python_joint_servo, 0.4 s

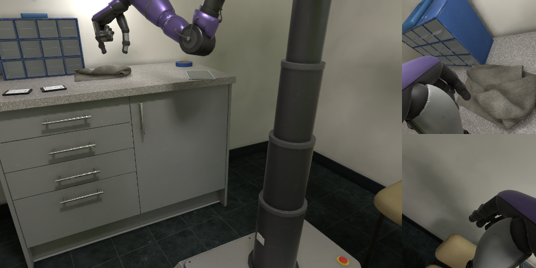R joints 69 5 -66 109 34 -114 77, 660 78 1328, 0 0 -100, 100 0 0, 168, tips 26 -18 216, 37 182 218, 7 183 219, -22 184 213, -49 181 180. L joints -15 8 119 112 -4 -95 20, -360 916 1064, 0 -7 -100, 75 -66 5, 61, tips 26 -22 217, 28 -142 219, 10 -76 130, -17 -71 116, -37 -68 104. Torso joints 759. Camera -663 -636 1231, 43 82 -39, 89 -46 0
right.servo_j([1.213, 0.091, -1.149, 1.901, 0.593, -1.992, 1.350])
right.gripper.move(0.168)
right.move_thumb(0.026, -0.018, 0.216)
right.move_index(0.037, 0.182, 0.218)
right.move_middle(0.007, 0.183, 0.219)
right.move_ring(-0.022, 0.184, 0.213)
right.move_little(-0.049, 0.181, 0.180)
left.servo_j([-0.270, 0.134, 2.073, 1.952, -0.076, -1.661, 0.342])
left.gripper.move(0.061)
left.move_thumb(0.026, -0.022, 0.217)
left.move_index(0.028, -0.142, 0.219)
left.move_middle(0.010, -0.076, 0.130)
left.move_ring(-0.017, -0.071, 0.116)
left.move_little(-0.037, -0.068, 0.104)
torso.move(0.759)

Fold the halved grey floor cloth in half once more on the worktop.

right.servo_j([1.213, 0.090, -1.149, 1.899, 0.595, -1.994, 1.349])
left.servo_j([-0.235, 0.240, 2.007, 1.832, -0.341, -1.729, 0.549])
left.move_index(0.027, -0.142, 0.219)
left.move_middle(0.011, -0.076, 0.130)
left.move_ring(-0.017, -0.071, 0.115)
